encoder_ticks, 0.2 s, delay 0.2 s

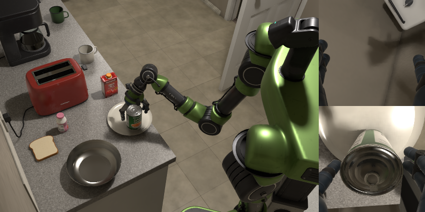R joints 10 10 112 -149 95 -43, 540 -241 1001, 0 0 -100, -72 -70 0, 96, tips 0 -57 145, 12 56 147, -12 56 147. L joints 33 -23 128 -28 -111 -35, 282 428 910, 33 34 -88, -94 6 -33, 126, tips 0 75 145, 12 -74 147, -12 -74 147. Torso joints 696. Camera 253 737 2216, 11 -65 -75, -97 -24 6
2158,2164,3321,357,3128,1556,96,0,-57,145,12,56,147,-12,56,147,2425,1789,3503,1725,788,1651,126,0,75,145,12,-74,147,-12,-74,147,696

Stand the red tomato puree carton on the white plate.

2164,2225,3347,366,3204,1598,99,0,-59,145,12,58,147,-12,58,147,2425,1789,3503,1725,788,1651,126,0,75,145,12,-74,147,-12,-74,147,696
